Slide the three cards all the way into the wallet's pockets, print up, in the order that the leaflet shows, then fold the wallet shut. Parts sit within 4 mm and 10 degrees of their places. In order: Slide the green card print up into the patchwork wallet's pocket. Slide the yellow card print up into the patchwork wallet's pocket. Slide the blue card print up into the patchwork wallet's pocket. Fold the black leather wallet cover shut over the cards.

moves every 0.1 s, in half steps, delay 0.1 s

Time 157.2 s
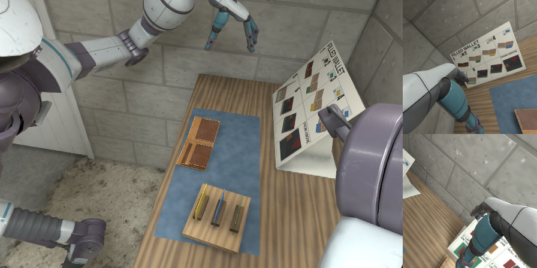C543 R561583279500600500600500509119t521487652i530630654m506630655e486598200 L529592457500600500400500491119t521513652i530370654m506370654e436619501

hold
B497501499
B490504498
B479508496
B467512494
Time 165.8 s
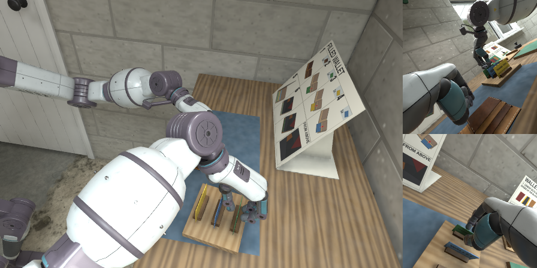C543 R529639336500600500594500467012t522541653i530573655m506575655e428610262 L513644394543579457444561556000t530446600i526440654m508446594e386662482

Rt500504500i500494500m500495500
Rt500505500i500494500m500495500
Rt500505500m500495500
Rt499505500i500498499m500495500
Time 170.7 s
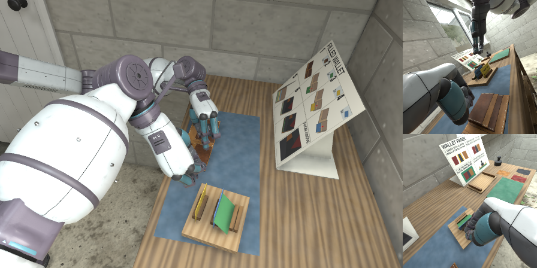C543 R502618352546579541521535409000t521552652i530563655m506563653e426587254 L511644396515587453465549580000t530446600i526440654m508446594e400651479

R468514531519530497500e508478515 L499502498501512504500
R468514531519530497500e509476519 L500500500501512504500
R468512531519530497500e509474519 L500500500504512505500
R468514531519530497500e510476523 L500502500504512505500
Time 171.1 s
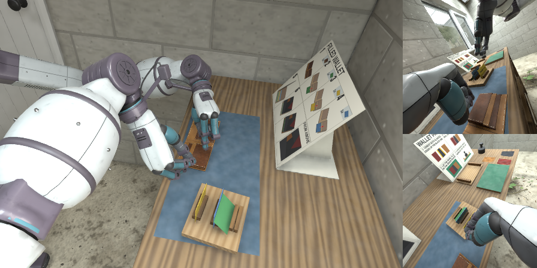C543 R495621358558571540503547412000t521552652i530563655m506563653e428583257 L511645395508588453471547583000t530446600i526440654m508446594e403649477

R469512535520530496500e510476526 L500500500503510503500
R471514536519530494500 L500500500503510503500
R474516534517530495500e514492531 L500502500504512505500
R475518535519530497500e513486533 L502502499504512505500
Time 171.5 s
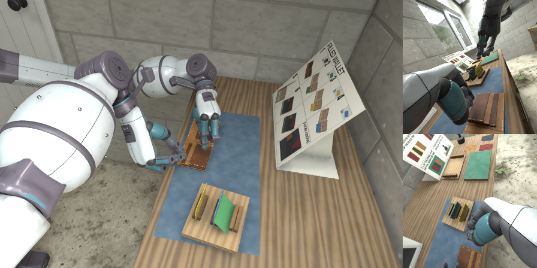C543 R490623365569563535486559420000t521552652i530563655m506563653e430580263 L511645396503589454476545586000t530446600i526440654m508446594e407646475

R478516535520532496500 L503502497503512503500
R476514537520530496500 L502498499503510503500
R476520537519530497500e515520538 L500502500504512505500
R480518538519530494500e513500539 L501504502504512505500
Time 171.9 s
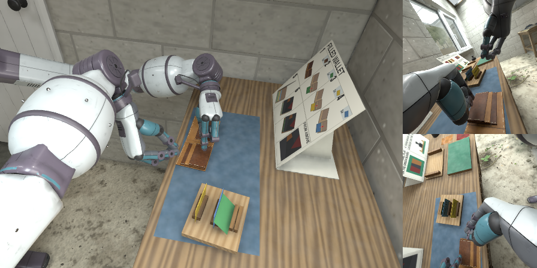C543 R486626372578556527472570434000t521552652i530563655m506563653e433582271 L511645395497590456482542589000t530446600i526440654m508446594e411643472

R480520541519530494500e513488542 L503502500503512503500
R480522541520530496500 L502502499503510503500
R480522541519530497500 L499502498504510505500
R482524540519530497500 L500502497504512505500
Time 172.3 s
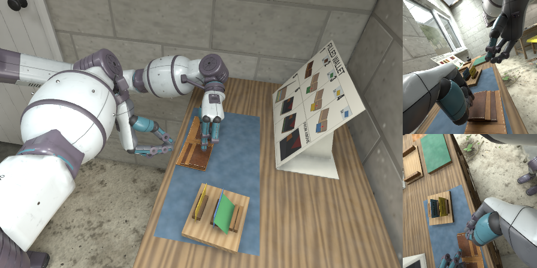C543 R482630380585550516463579451000t521552652i530563655m506563653e436583280 L510646395491591458488540591000t530446600i526440654m508446594e414641469

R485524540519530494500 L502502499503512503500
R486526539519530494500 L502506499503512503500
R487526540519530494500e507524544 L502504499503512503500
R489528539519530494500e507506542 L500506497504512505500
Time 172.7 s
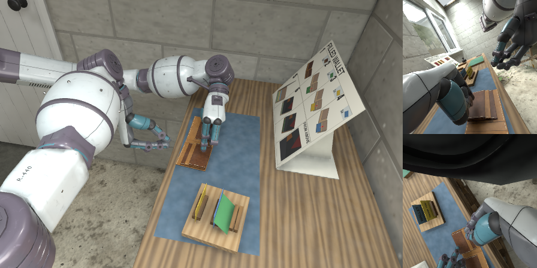C543 R479635388589545503457586471000t521552652i530563655m506563653e438589289 L511647395486591461495539592000t530446600i526440654m508446594e418638465

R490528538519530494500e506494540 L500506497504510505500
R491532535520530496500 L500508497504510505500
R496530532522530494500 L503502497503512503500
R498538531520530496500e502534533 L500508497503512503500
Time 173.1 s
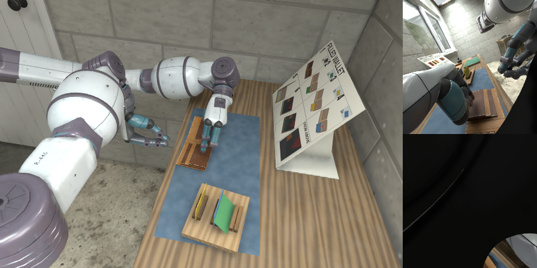C543 R478641395590542489457590493000t521552652i530563655m506563653e439592297 L510648395480591464502537593000t530446600i526440654m508446594e421635461

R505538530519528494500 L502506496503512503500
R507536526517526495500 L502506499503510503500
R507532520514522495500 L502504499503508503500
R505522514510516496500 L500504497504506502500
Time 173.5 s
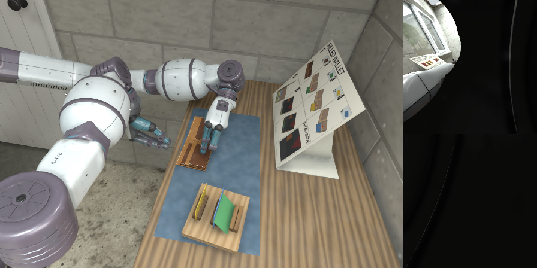C543 R479649399588541476461591512000t521552652i530563655m506563653e439598303 L510649395476591467507536593000t530446600i526440654m508446594e424632458

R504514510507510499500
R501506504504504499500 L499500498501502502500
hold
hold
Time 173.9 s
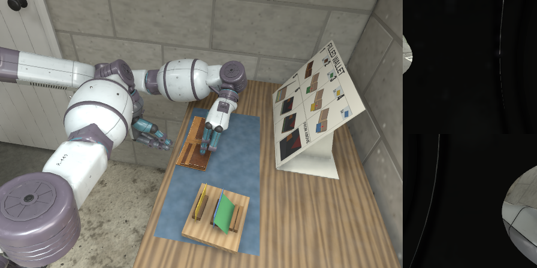C543 R479650401587541473463591517000t521552652i530563655m506563653e439600305 L510650394474591469509535593000t530446600i526440654m508446594e425631456

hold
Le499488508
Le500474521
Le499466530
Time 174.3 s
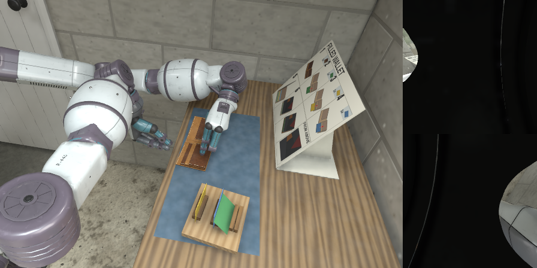C543 R479650401587541474463591517000t521552652i530563655m506563653e439600305 L510650394474591469509535593000t530446600i526440654m508446594e425629458

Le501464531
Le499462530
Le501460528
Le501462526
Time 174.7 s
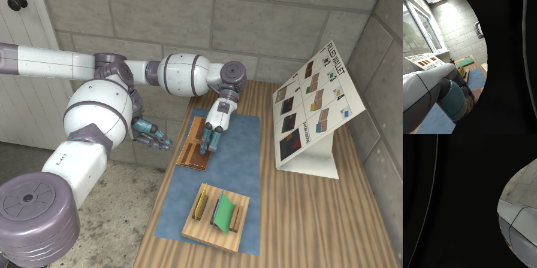C543 R479650401587541474463591517000t521552652i530563655m506563653e439600305 L510650394474591469509534593000t530446600i526440654m508446594e425621464

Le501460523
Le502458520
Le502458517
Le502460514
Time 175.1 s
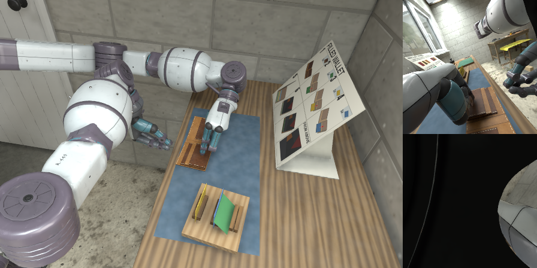C543 R479650401587541474463591517000t521552652i530563655m506563653e439600305 L510650394474591469509534593000t530446600i526440654m508446594e426612468

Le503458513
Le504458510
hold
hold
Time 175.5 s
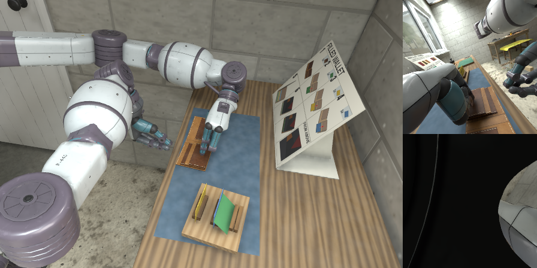C543 R479650401587541474463591517000t521552652i530563655m506563653e439600305 L510649394474591469509534593000t530446600i526440654m508446594e426605470

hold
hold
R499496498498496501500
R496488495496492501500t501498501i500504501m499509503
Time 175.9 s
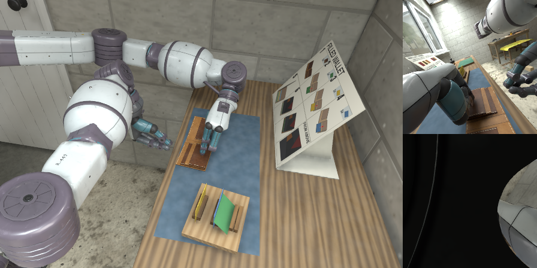C543 R479650401588541474462591516000t521552652i530563655m506563653e439600304 L510650394474591469509535593000t530446600i526440654m508446594e426605470

R494480490491486502500t500472505i501529505m499528506 L500500500500500497500
R491474487487482503500t499450503i500558501m500553503 L500500500500498497500
R490466482486476505500t501446499i499551499m501551499
R488462481483472505500t501462496i499531496 Le498492507
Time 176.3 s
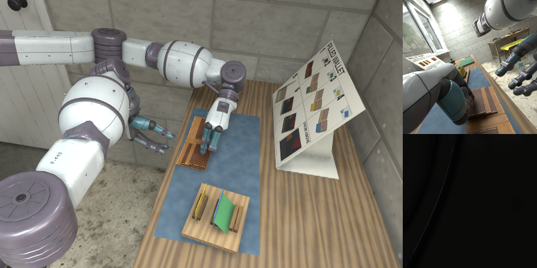C543 R477645398589541483459591504087t521506656i530615658m506614658e439595301 L510650394475592468508534594000t530446600i526440654m508446594e426605471

R492460475481470506500t501480496i500515496m500517497 L500500500500498497500
R493466474480470507500 L500498500
R499468474481470506500i500504499m500504499 L500498503500498497500
R500474476480470504500 L500498500499498498500
